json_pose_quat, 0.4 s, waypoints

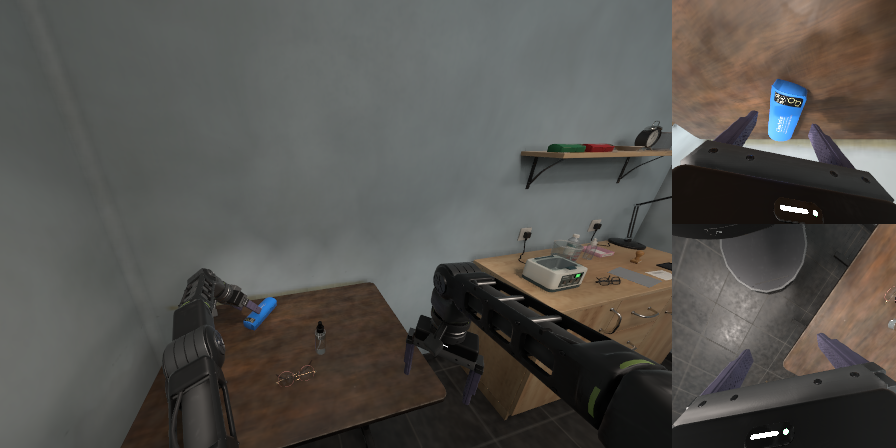R 461 37 237, 0 0 -100, 0 100 0, 110. L 506 746 79, 55 -4 -84, -15 98 -15, 88. Camera 52 51 740, 80 48 -35, 52 -86 0
{"right": {"position": [0.461, 0.037, 0.237], "rotation": [0.000, 0.000, -1.000, 0.001], "gripper": 0.110}, "left": {"position": [0.506, 0.746, 0.079], "rotation": [0.283, -0.094, 0.953, -0.050], "gripper": 0.088}}

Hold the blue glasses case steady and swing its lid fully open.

{"left": {"position": [0.509, 0.749, 0.074], "rotation": [0.292, -0.096, 0.950, -0.049]}}
